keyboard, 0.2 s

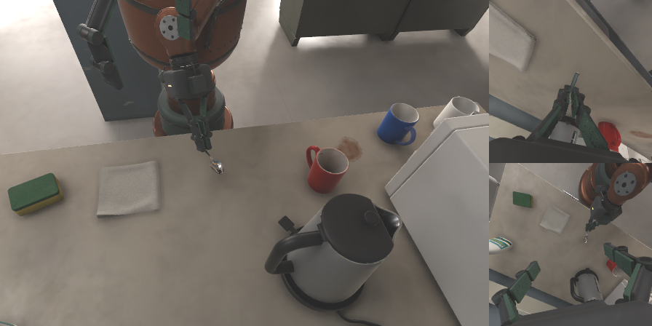R -114 276 385, 0 100 0, 54 0 84, 138. L -60 577 478, 22 84 -50, 80 13 58, 6. Camera 643, 6 81 59, 100 -8 0

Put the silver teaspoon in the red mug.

L> d16 r21 s3 i1 q6 j5 x5
